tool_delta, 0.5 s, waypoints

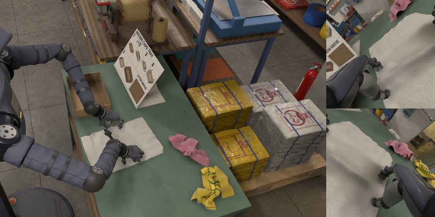R -6 1414 994, 1 100 2, 85 -2 53, 61, tips 15 8 125, 24 85 126, 6 85 125, -10 40 66, -22 39 60. L -119 1415 1192, 3 100 0, -88 2 -47, 62, tips 15 -8 124, 23 -85 126, 6 -86 125, -10 -40 66, -21 -39 60. Base. Camera 2270, 8 72 69, 99 -11 0

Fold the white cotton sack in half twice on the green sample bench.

R500500504500500500499t500502500i500498500m500498500r500500500l500500500 L500500504500500500497t500496500i500502500m500502500r500500499l500500500
